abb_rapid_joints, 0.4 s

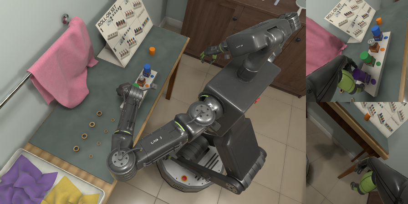R joints 32 92 -81 113 -119 9 -172, 316 -381 717, 0 0 -100, 87 49 0, 33, tips 15 23 124, 23 71 125, 6 71 125, -10 41 66, -21 39 60. L joints 91 81 -102 134 58 -53 44, 389 255 889, -1 0 -100, -94 34 0, 35, tips 15 -12 125, 15 -82 125, 6 -44 74, -10 -40 66, -21 -39 60. Torso joints 372. Base. Camera -45 611 1836, 31 -39 -87, -71 -70 6
T_ROB_R: MoveAbsJ [31.9,91.5,-80.6,113.4,-119.2,8.7,-172.2], vmax, fine, tool0;
T_ROB_R: g_MoveTo 32.9;
T_ROB_R: Set_thumb [15.1,22.9,124.4];
T_ROB_R: Set_index [23.4,70.7,125.1];
T_ROB_R: Set_middle [6.3,70.8,125.0];
T_ROB_R: Set_ring [-9.7,40.6,65.7];
T_ROB_R: Set_little [-21.3,39.2,59.6];
T_ROB_L: MoveAbsJ [91.2,80.6,-102.0,134.1,58.0,-52.8,43.8], vmax, fine, tool0;
T_ROB_L: g_MoveTo 35.4;
T_ROB_L: Set_thumb [14.7,-12.3,124.8];
T_ROB_L: Set_index [15.1,-81.6,125.3];
T_ROB_L: Set_middle [5.8,-43.8,74.1];
T_ROB_L: Set_ring [-9.9,-40.0,66.0];
T_ROB_L: Set_little [-21.4,-38.7,59.6];
Set_torso [371.9];
Set_base [0.0,0.0,0.0];

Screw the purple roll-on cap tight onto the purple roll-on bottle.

T_ROB_R: Set_thumb [15.2,22.7,124.4];
T_ROB_R: Set_index [23.6,70.4,125.0];
T_ROB_R: Set_middle [6.3,71.1,125.8];
T_ROB_R: Set_ring [-9.7,40.6,65.5];
T_ROB_R: Set_little [-21.1,38.6,59.3];
T_ROB_L: MoveAbsJ [90.4,67.2,-102.1,139.0,44.2,-85.2,97.2], vmax, fine, tool0;
T_ROB_L: g_MoveTo 35.7;
T_ROB_L: Set_thumb [14.8,-12.2,124.3];
T_ROB_L: Set_index [15.1,-82.0,125.3];
T_ROB_L: Set_middle [5.8,-43.8,73.3];
T_ROB_L: Set_ring [-9.9,-40.7,65.3];
T_ROB_L: Set_little [-21.3,-38.6,59.6];
Set_base [-0.1,0.0,0.0];
